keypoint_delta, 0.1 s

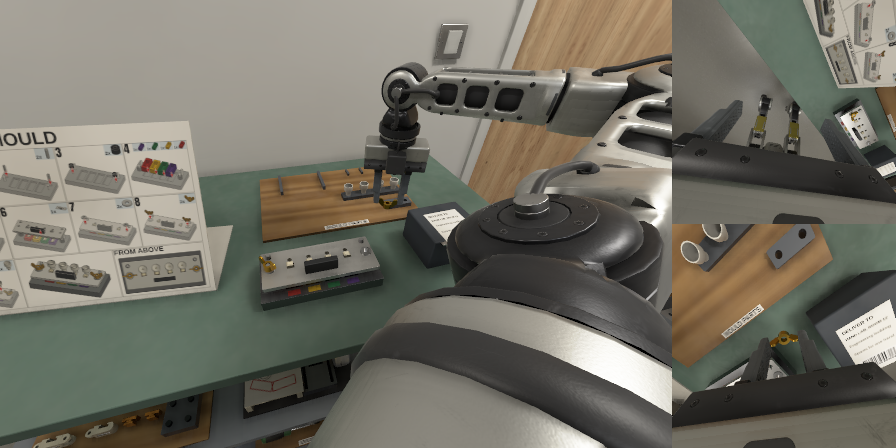R 110 302 452, 0 100 1, 99 0 -14, 38. L -341 103 117, 0 100 0, 59 0 80, 110. Base. Head -53 40. Camera 408, 0 64 77, 100 0 0

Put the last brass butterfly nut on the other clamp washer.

R479502458510501497488501500 L500500500 B500500500
